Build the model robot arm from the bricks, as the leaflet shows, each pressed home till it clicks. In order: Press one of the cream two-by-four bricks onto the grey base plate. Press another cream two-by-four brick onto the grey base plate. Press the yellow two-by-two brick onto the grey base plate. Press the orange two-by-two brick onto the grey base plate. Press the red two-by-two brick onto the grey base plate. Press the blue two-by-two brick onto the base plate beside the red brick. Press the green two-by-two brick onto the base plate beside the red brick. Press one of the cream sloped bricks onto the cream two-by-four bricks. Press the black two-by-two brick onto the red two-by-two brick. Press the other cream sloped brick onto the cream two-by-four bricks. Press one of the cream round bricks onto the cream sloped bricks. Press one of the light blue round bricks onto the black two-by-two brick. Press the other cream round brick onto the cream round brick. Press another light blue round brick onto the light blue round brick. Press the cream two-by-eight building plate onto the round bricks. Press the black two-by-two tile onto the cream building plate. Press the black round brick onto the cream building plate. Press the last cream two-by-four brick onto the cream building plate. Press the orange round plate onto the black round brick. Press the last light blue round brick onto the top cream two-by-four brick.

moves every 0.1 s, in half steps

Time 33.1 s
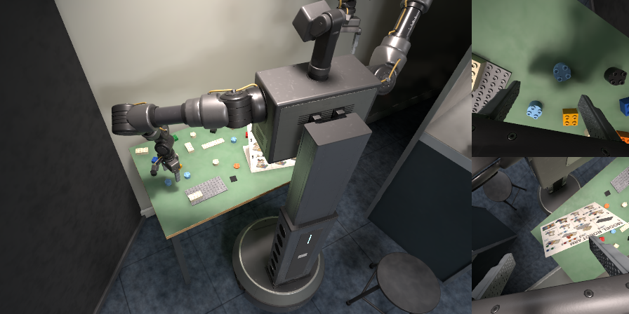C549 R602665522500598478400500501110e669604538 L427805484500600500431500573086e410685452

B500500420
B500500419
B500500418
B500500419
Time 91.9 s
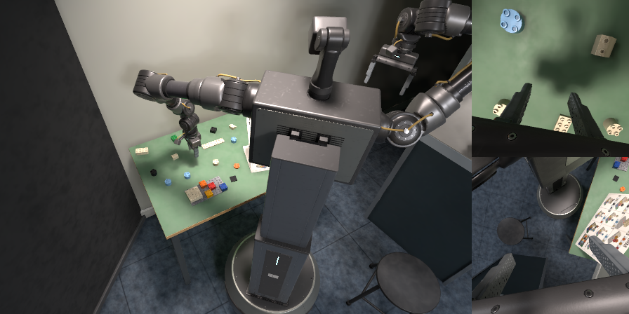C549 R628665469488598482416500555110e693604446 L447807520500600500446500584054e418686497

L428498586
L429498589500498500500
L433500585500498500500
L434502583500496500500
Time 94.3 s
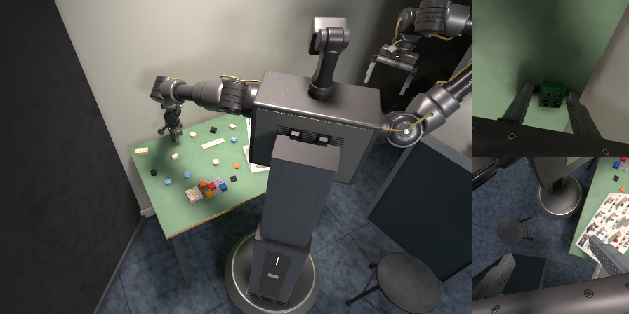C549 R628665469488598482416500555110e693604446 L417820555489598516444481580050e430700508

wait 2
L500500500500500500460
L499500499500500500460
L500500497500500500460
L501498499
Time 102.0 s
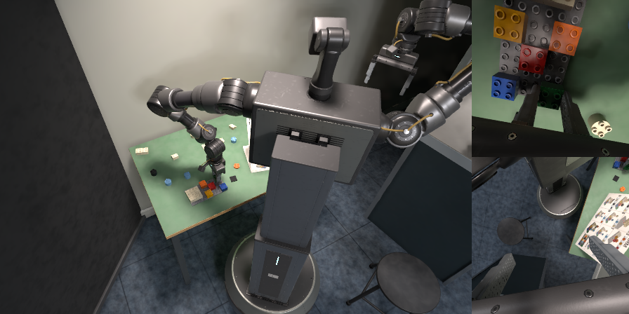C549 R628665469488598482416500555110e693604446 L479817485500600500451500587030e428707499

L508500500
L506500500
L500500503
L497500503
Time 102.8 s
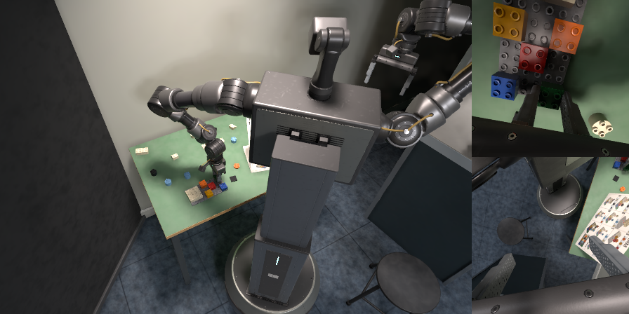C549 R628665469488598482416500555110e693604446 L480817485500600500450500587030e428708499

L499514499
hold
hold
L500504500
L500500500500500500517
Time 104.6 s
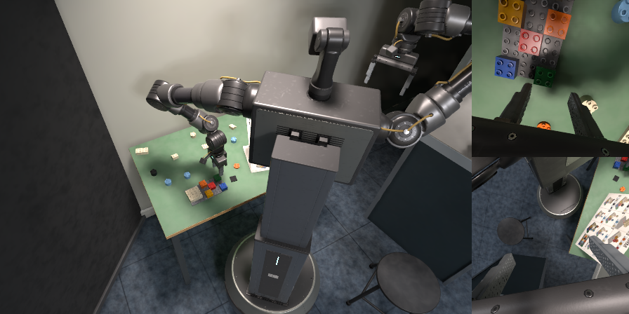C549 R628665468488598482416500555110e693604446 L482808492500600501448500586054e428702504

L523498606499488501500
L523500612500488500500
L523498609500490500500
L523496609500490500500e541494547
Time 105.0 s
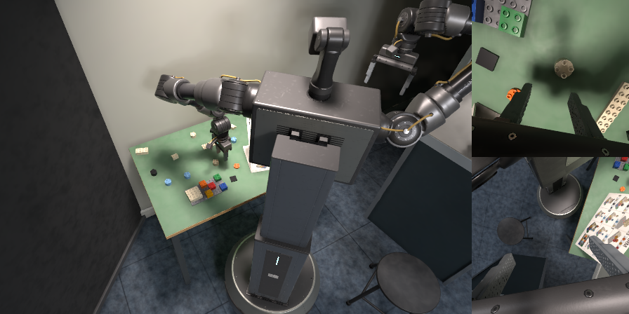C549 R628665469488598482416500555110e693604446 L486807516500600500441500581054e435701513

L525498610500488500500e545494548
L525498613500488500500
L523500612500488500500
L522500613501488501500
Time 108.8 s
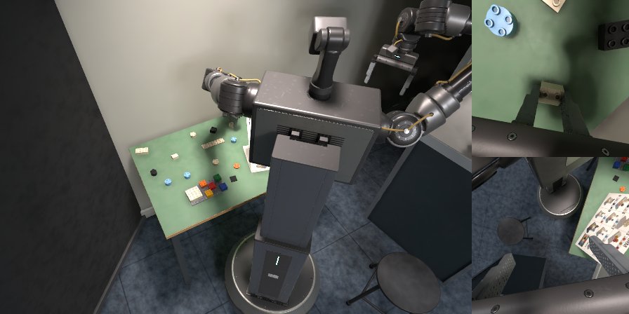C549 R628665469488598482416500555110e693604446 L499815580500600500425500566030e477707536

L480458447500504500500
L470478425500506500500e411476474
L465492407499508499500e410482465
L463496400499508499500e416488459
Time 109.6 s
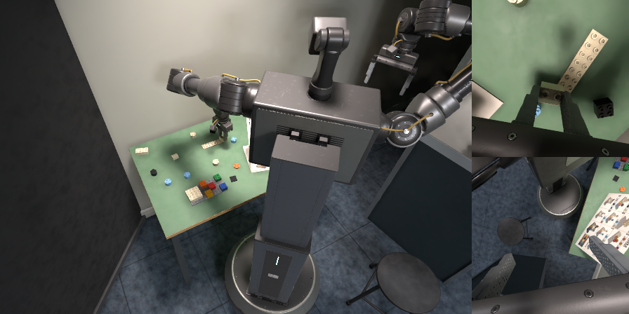C549 R628665469488598482416500555110e693604446 L485808543500600500432500573030e442700521

L464496396500508500500
L464496393500508500500
L464496396499508499500
L464498399499510499500
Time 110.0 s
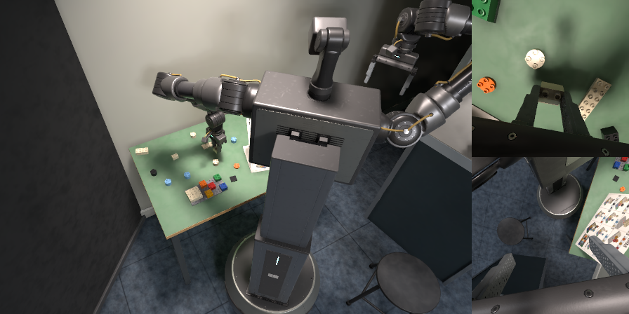C549 R628665469488598482416500555110e693604446 L478807521500600500436500577030e430697510

L463498397500508500500e458480454
L461498396500508500500
L460498395500508500500
L461498393500508500500
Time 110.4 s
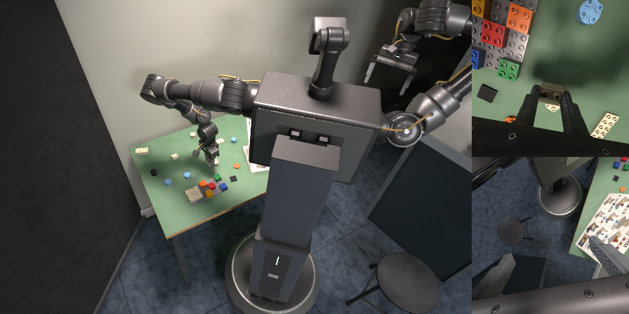C549 R628665469488598482416500555110e693604446 L471807502500600500441500580030e422694500

L463498394500508500500
L464498396499508499500
L463498400499508499500
L460500400500508500500
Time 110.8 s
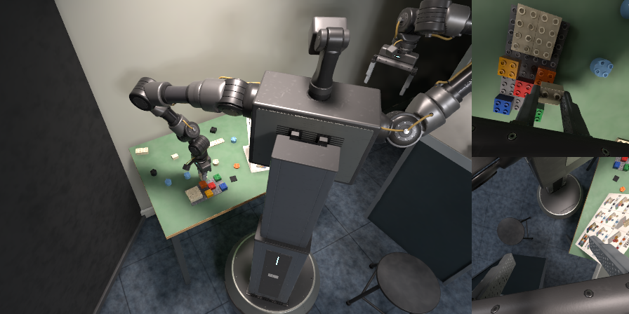C549 R628665469488598482416500555110e693604446 L462806476500600499446500584030e416690489

L467508417501508499500
L472518435501506499500
L484522464
L492522485
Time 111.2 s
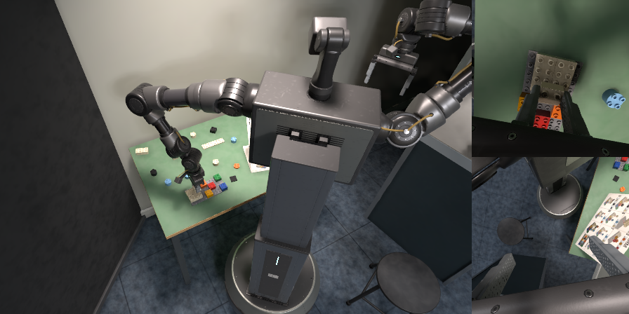C549 R628665468488598482416500555110e693604446 L456809462500600500450500586030e414693484

hold
hold
L500500500
hold
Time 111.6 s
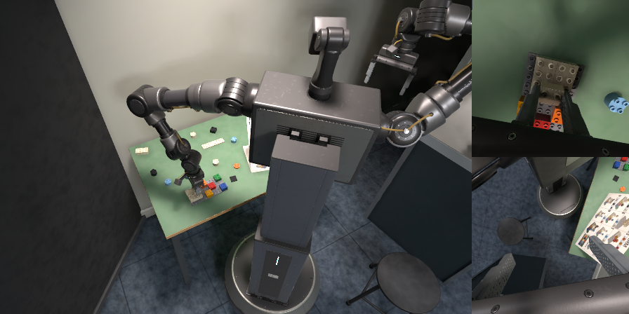C549 R628665469488598482416500555110e693604446 L456811462500600500450500586030e415694484

hold
L501504501500502500500
L502508504
L500508503
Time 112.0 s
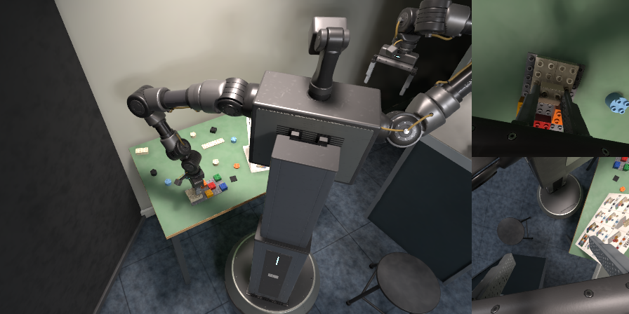C549 R628665469488598482416500555110e693604446 L456812462500600500450500587030e415695484

L499506501
L499502501
L500500503
L503502503
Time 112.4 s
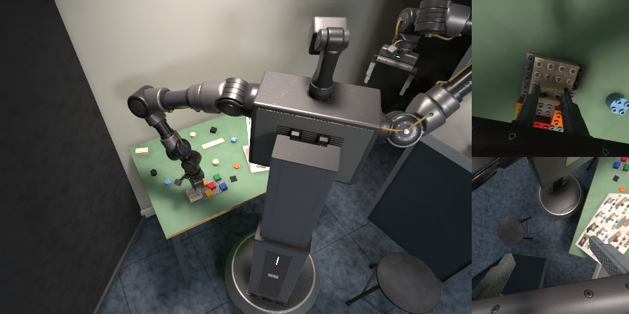C549 R628665469488598482416500555110e693604446 L456813463500600500450500587030e415695484

L504502501
L501502499
L497502495
L500502494
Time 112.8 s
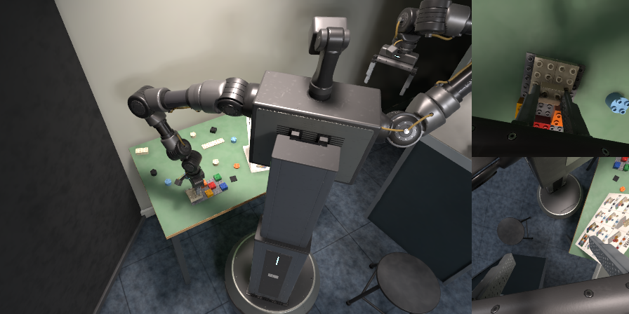C549 R628665469488598482416500555110e693604446 L456813463500600500450500587030e415695484

L503502497
L503502500
L500504503
L500510503e506508508
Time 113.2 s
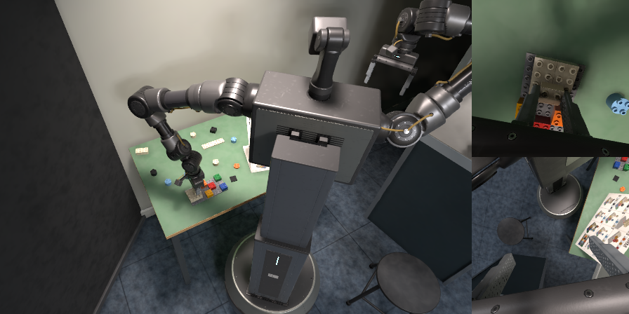C549 R628665469488598482416500555110e693604446 L456813462500600500450500587030e415695484

L500516503
L499516501
L499514501
hold
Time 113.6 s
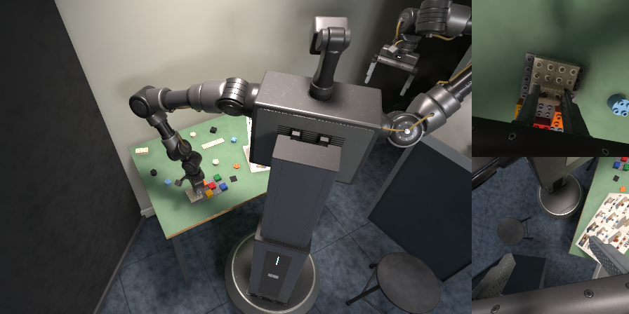C549 R629665468488598482416500555110e693604446 L456814462500600500450500587030e416696485

hold
L501508501
L501504501500500500517
L501502501
hold
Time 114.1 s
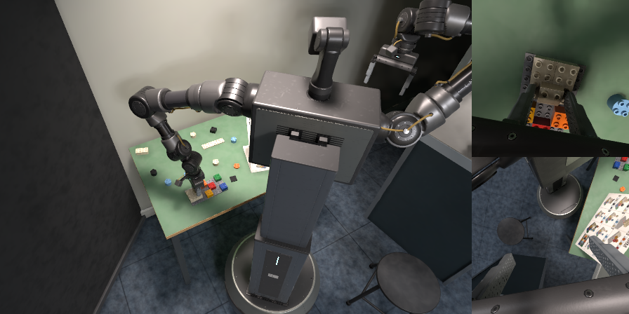C549 R628665469488598482416500555110e693604446 L456814463500600500450500587047e416696485

hold
hold
hold
hold
hold
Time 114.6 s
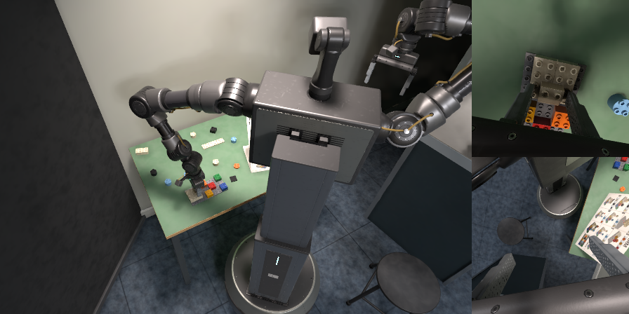C549 R628665469488598482416500555110e693604446 L457814463500600500450500587047e416696485

L500488500
L499474501500500500507
L499456510500498500500
L503448524500494500500
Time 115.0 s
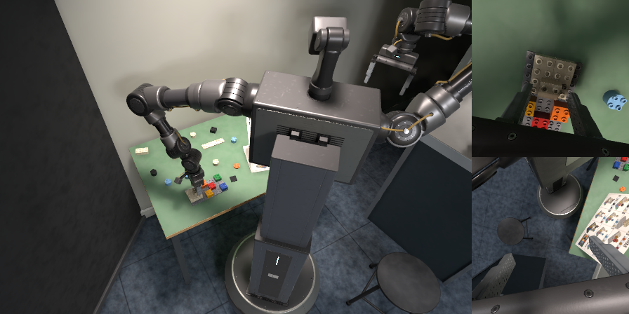C549 R628665469488598482416500555110e693604446 L456808463500600500450500587054e414692484

L507460552500490500500
L511480577500486500500
L515496594500482500500
L517502607500480500500
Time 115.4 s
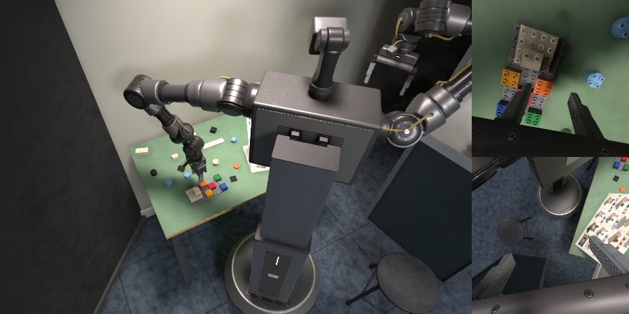C549 R628665469488598482416500555110e693604446 L458803478500600500441500581054e414685487

L516504608499480501500
L517506607499480501500
L516506605500480500500
L516506603500482500500e527514545
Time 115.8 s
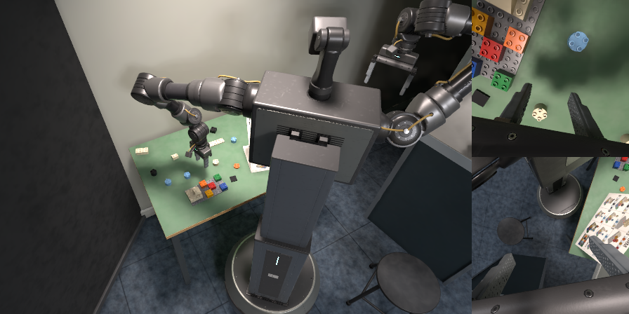C549 R628665469488598482416500555110e693604446 L462804501500600500430500571054e418688495

L514506604500480500500
L516504605500480500500
L517502604499480501500
L517502607501480501500
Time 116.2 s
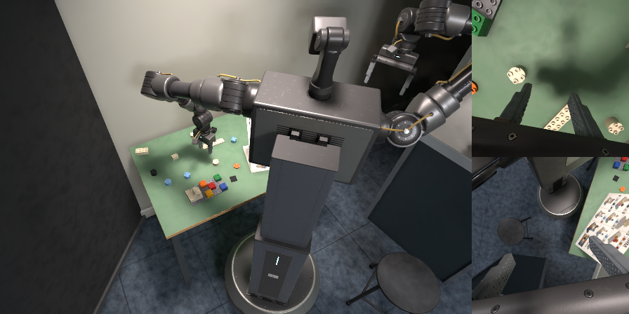C549 R628665469488598482416500555110e693604446 L465805523500600500420501560054e424692504

L516504605501482501500
L516504608500482500500e547516553
L519502605500480500500e553514555
L519500608501480501500
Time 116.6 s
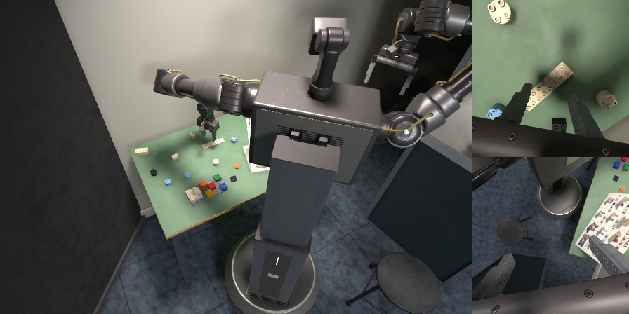C549 R628665469488598482416500555110e693604446 L468806546501600500412501548054e434695515

L516500605501480501500
L514504601500482500500
L512510589500484500500
L510516567501488501500
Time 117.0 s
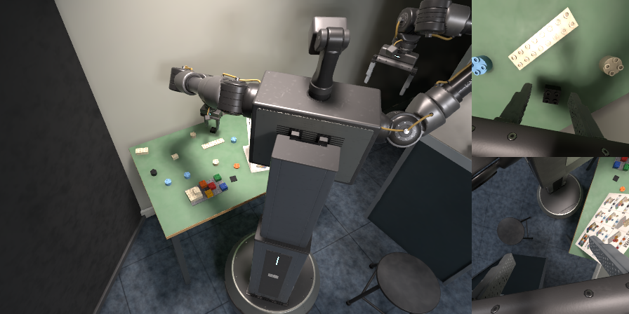C549 R628665469488598482416500555110e693604446 L471806565501600499407501537054e447700525

L507520541501492501500
L501518514
L499512501
hold
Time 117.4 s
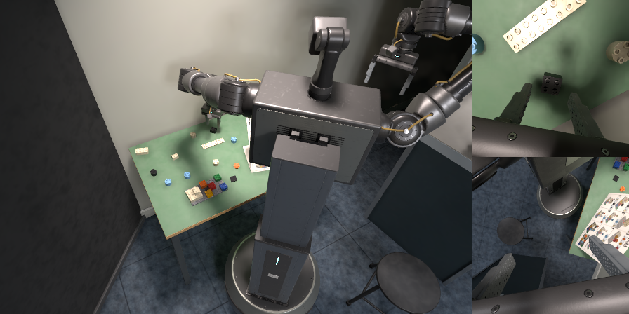C549 R628665469488598482416500555110e693604446 L472810573500600500406500533054e454703528

hold
hold
L500510500
L500520500
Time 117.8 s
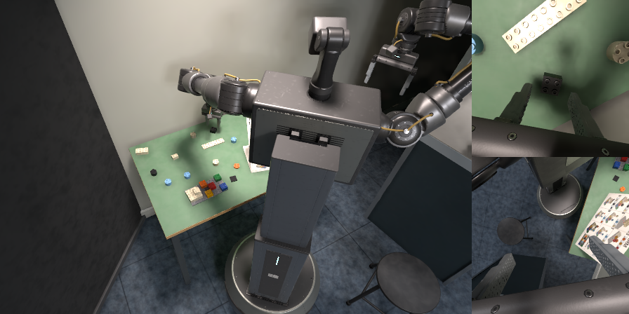C549 R628665469488598482416500555110e693604446 L472811573500600500406500533054e454703528

L500532500
L499538501
L499534499
L499522499
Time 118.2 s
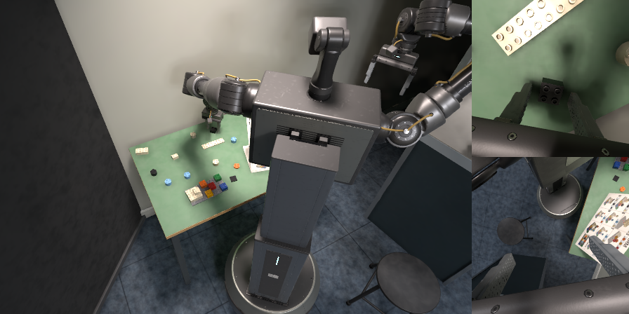C549 R628665469488598482416500555110e693604446 L471818573500600500406500533054e459708528

L500510500
hold
hold
L499500499500498500460
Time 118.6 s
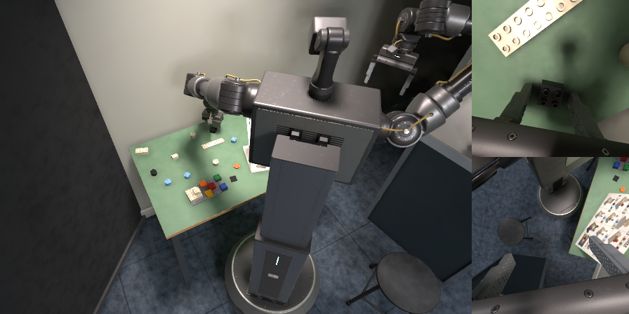C549 R628665469488598482416500555110e693604446 L471820573500600500406500533054e460709528

L500500500500498500460
L500500500500500500460
L500500500500500500460
hold
hold
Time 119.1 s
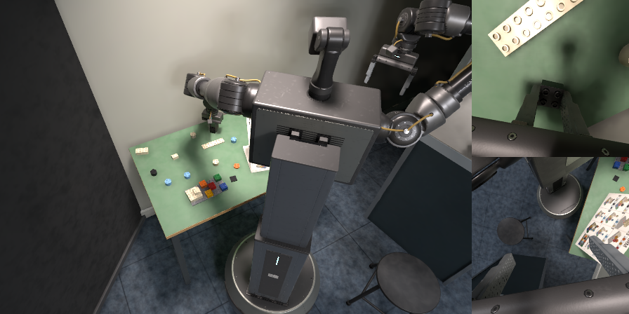C549 R628665469488598482416500555110e693604446 L471820573500600500405500532030e460709528

hold
hold
L501488499
L501472499
L500454492500502500500e462462498
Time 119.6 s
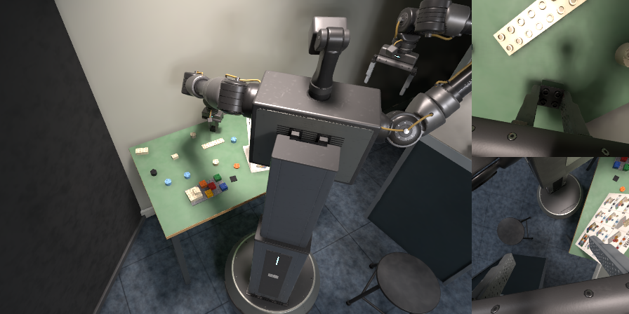C549 R628665469488598482416500555110e693604446 L471816573500600500405500532030e457707528

L499446475500506500500
L498458445500512500500
L502480419499516499500
L501492399499520499500
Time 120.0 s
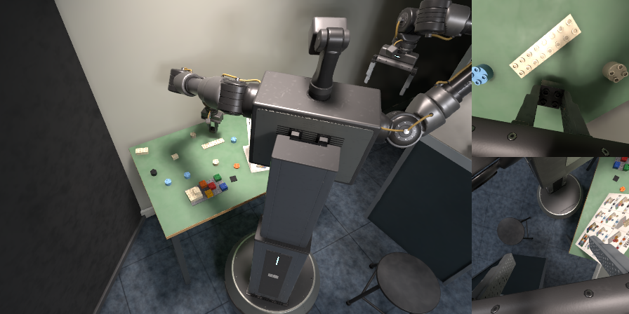C549 R628665469488598482416500555110e693604446 L472808560500600500409500541030e445700523

L501494391499522499500
L501496394500522500500
L498498394500522500500e458486463
L501498391499522499500
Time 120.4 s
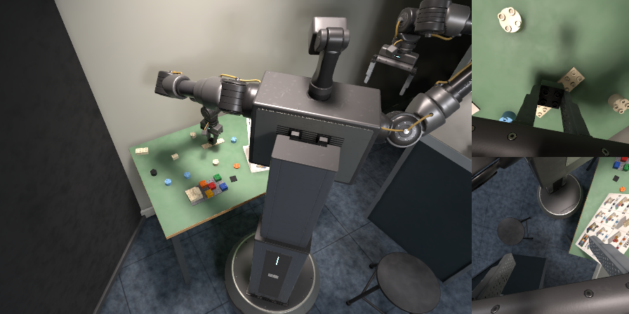C549 R628665469488598482416500555110e693604446 L472808537500600501417499555030e433697514

L505498389499522499500
L504498388500522500500
L502496392500522500500
L501496394499522499500
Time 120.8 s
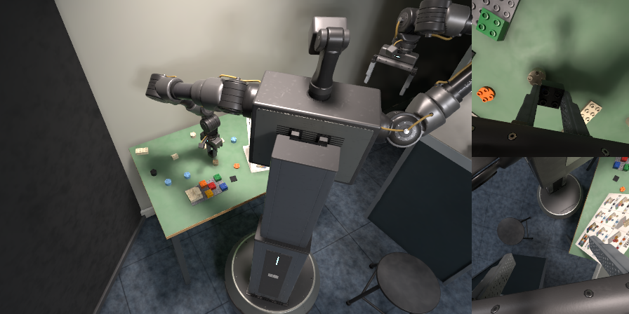C549 R628665469488598482416500555110e693604446 L473807513500600501427499568030e427696506

L500498392499522499500
L500496392500522500500
L503494395500522500500e484502473
L501496394500522500500e487504472
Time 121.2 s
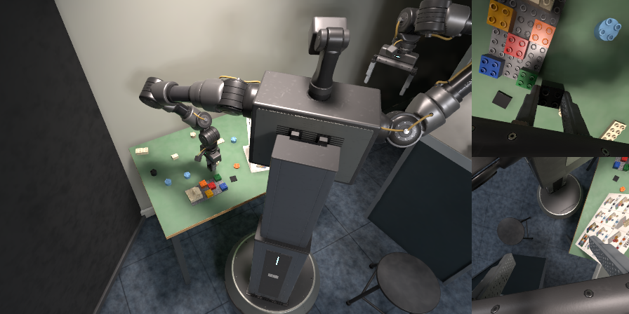C549 R628665469488598482416500555110e693604446 L473806491500600500439500579030e422696499

L501500397500520500500
L500510409499518499500
L500518431499516499500
L501522463
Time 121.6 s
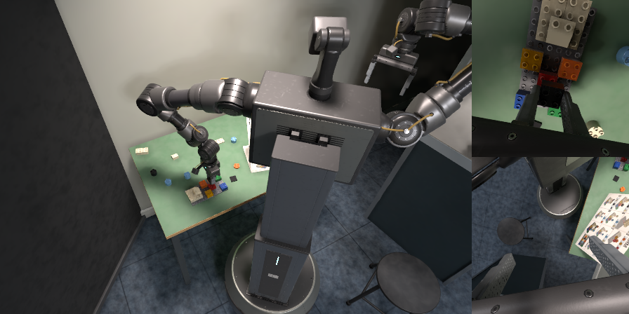C549 R628665468488598482416500555110e693604446 L474809473500600499450500586030e421700492

L502522486
L503514497
hold
hold
hold
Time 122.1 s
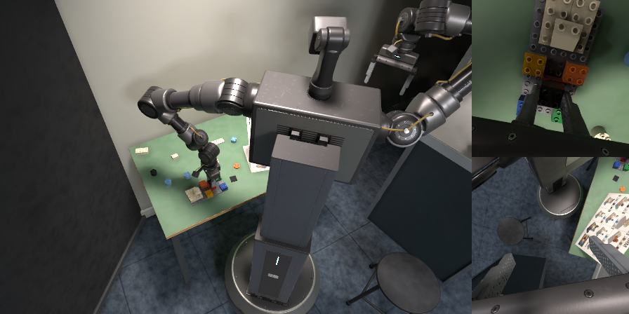C549 R628665469488598482416500555110e693604446 L474811473500600500450500586030e421702492

L501502501
L503506503
L500506503
hold
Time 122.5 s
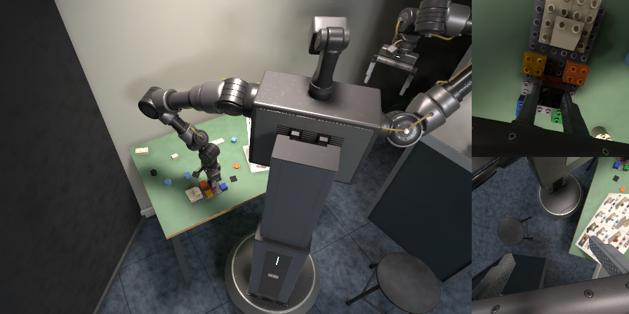C549 R628665469488598482416500555110e693604446 L474812473500600500450500586030e422703492

L500500503
L502500504
L504500501
L504500498
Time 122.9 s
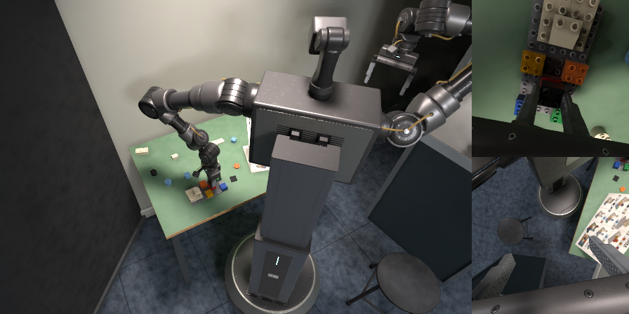C549 R628665469488598482416500555110e693604446 L474812473500600500449500586030e422703492

L498500496
L493500496
hold
L498500496
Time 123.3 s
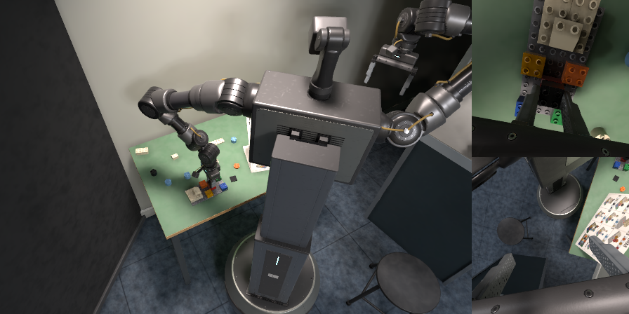C549 R628665469488598482416500555110e693604446 L474812473500600500450500586030e422703492

L503502497
L504502501
L503508503
L500514503
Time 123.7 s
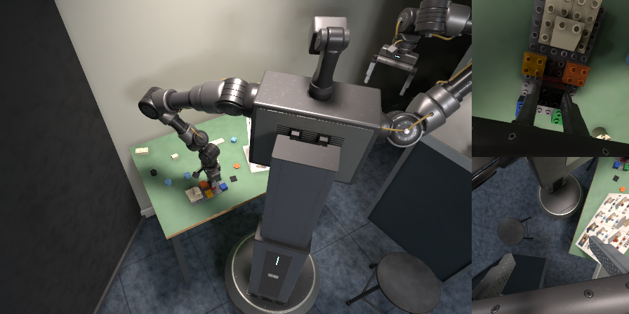C549 R628665469488598482416500555110e693604446 L474813473500600500450500586030e422703492

L499514501
L499514501
hold
hold
L499506501
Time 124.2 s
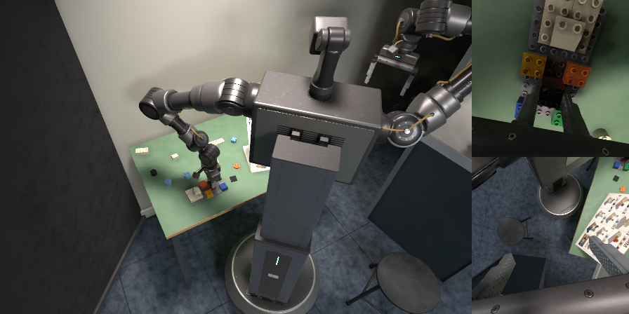C549 R629665468488598482416500555110e693604446 L474813473500600500450500586030e422704492

L499502501500500500517
hold
L500502500
hold
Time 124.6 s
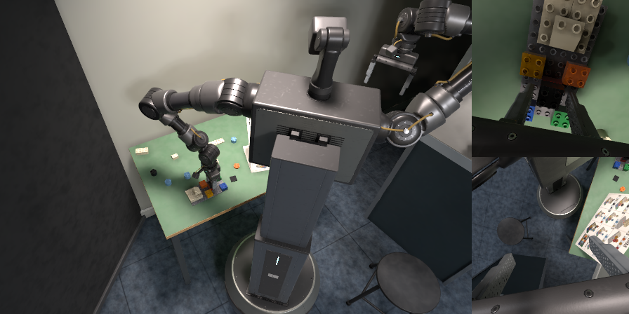C549 R628665469488598482416500555110e693604446 L474814473500600500450500586047e422704492

hold
hold
L500488500
L500476500
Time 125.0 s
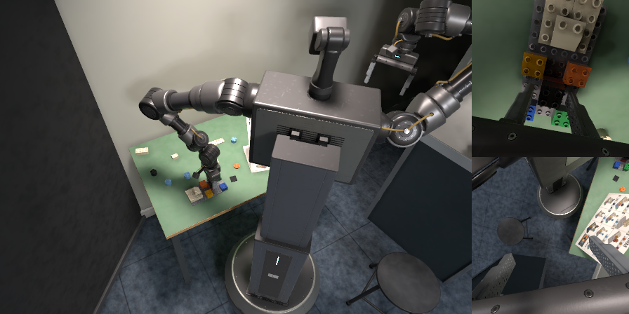C549 R628665469488598482416500555110e693604446 L474813473500600500450500586047e422703492

L499462499
L499456499500500500507
L500462500
L501476501
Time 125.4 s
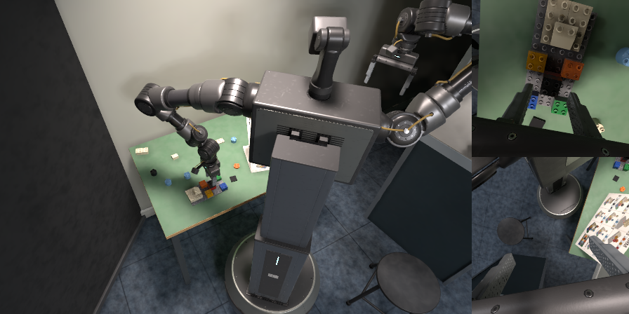C549 R628665469488598482416500555110e693604446 L474804473500600500450500586054e419698491

L501488501
hold
hold
hold
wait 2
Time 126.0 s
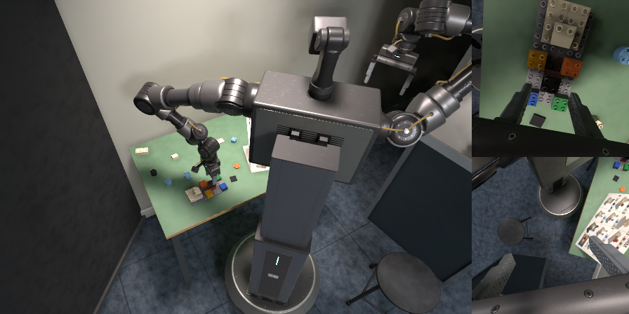C549 R628665469488598482416500555110e693604446 L474803473500600500450500586054e419697491

B500500505
B500500518
L499500499 B500500534
B500500540
